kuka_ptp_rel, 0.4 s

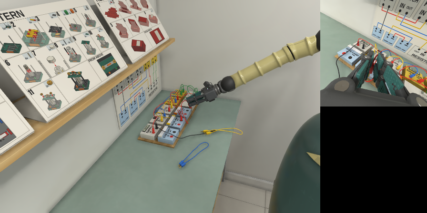R joints 131 51 28 110 -126 11 -131, 817 -217 997, 58 69 -43, 76 -64 -1, 11. Torso joints 599. Base. Camera 14 616 1647, 69 -52 -51, -63 -77 -6

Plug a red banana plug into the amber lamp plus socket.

PTP_REL {A1 -14.77, A2 -2.18, A3 4.68, A4 -18.80, A5 -5.38, A6 31.64, A7 -1.32}
GRIP(0.4)
SET_torso({t1 1.0})
